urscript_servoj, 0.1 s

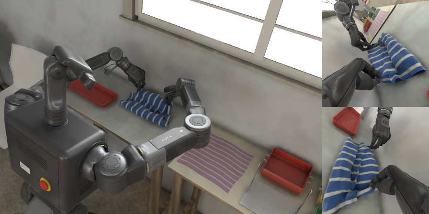R joints 101 23 -97 66 106 -45 -29, 666 -42 841, 14 1 -99, 44 89 7, 0, tips 17 57 121, 26 50 126, 5 50 120, -10 43 56, -22 42 51. L joints 81 31 -56 63 94 -69 -71, 672 159 843, 33 -6 -94, -5 100 -8, 0, tips 17 -43 124, 26 -52 126, 5 -47 125, -11 -43 56, -22 -42 51. Torso joints 180. Base. Camera -319 -608 1757, 65 41 -64, 58 -81 7
servoj([1.7688, 0.4009, -1.6951, 1.1460, 1.8529, -0.7796, -0.5033]) # right
rq_move(255) # right
set_thumb([0.017, 0.057, 0.121]) # right
set_index([0.026, 0.050, 0.126]) # right
set_middle([0.005, 0.050, 0.120]) # right
set_ring([-0.010, 0.043, 0.056]) # right
set_little([-0.022, 0.042, 0.051]) # right
servoj([1.4060, 0.5431, -0.9713, 1.0948, 1.6489, -1.2038, -1.2475]) # left
rq_move(255) # left
set_thumb([0.017, -0.043, 0.124]) # left
set_index([0.026, -0.052, 0.126]) # left
set_middle([0.005, -0.047, 0.125]) # left
set_ring([-0.011, -0.043, 0.056]) # left
set_little([-0.022, -0.042, 0.051]) # left
set_torso([0.180])
set_base([0.000, 0.000, 0.0000])

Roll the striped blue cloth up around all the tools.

servoj([1.7444, 0.3869, -1.6670, 1.0928, 1.9036, -0.8094, -0.6445]) # right
set_thumb([0.017, 0.069, 0.114]) # right
set_index([0.020, 0.037, 0.121]) # right
set_middle([0.005, 0.057, 0.123]) # right
set_ring([-0.010, 0.042, 0.057]) # right
set_little([-0.021, 0.042, 0.051]) # right
servoj([1.4134, 0.5248, -0.9758, 1.0534, 1.6497, -1.2158, -1.2638]) # left
rq_move(254) # left
set_thumb([0.018, -0.066, 0.114]) # left
set_index([0.020, -0.037, 0.120]) # left
set_middle([0.005, -0.036, 0.119]) # left
set_little([-0.022, -0.042, 0.052]) # left
